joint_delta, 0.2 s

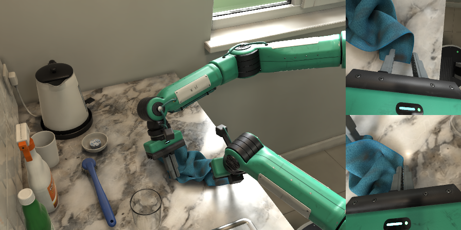R joints 71 38 -73 58 -73 84 -89, 716 -282 927, -12 52 -84, 97 23 0, 3. L joints 73 -2 -83 70 -97 69 -30, 587 -213 935, -6 -42 -91, -99 14 0, 36. Torso joints 679. Camera 964 335 1697, -28 -72 -63, -93 37 0

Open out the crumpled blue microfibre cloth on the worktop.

R497498498498498498499497 L500499501496501501497500
